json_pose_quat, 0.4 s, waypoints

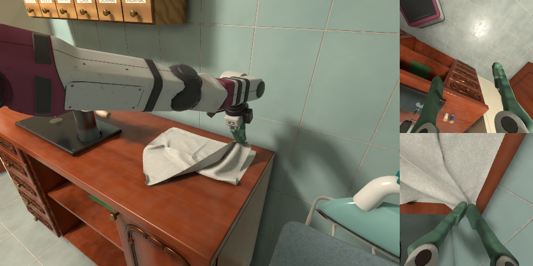R 361 -703 86, 14 -27 -95, 70 -66 29, 1. L 532 382 209, 0 0 -100, 0 100 0, 100. Camera -233 -418 465, 85 -20 -49, -23 -97 1
{"right": {"position": [0.361, -0.703, 0.086], "rotation": [0.155, 0.910, 0.385, 0.011], "gripper": 0.001}, "left": {"position": [0.532, 0.382, 0.209], "rotation": [0.000, 0.000, 1.000, 0.000], "gripper": 0.100}}

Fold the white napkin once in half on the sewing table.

{"right": {"position": [0.369, -0.714, 0.047], "rotation": [0.234, 0.895, 0.379, 0.016]}, "left": {"position": [0.532, 0.382, 0.208]}}
